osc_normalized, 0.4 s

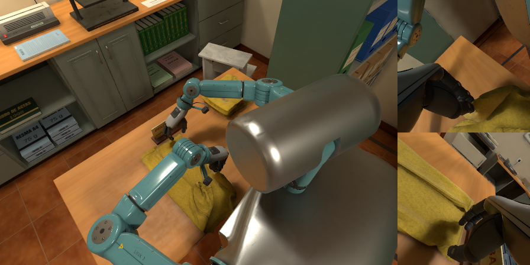R 575 -153 56, -1 1 -100, 31 95 0, 44, tips 15 17 124, 21 76 126, 4 76 125. L 320 -99 114, 0 0 -100, 18 98 0, 0, tips 14 -38 125, 22 -48 125, 6 -48 125. Base. Camera 76 246 880, 41 -44 -80, -77 -63 -5

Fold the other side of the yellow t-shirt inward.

[-0.008, -0.031, -0.165, 0.000, 0.000, 0.000, 0.09, 0.000, 0.000, 0.000, 0.000, 0.000, 0.000, 0.000, 0.000, 0.000, 0.000, 0.000, 0.000, 0.000, 0.000, 0.000, 1.00, 0.000, 0.000, 0.000, 0.000, 0.000, 0.000, 0.000, 0.000, 0.000, 0.000, 0.000, 0.000]
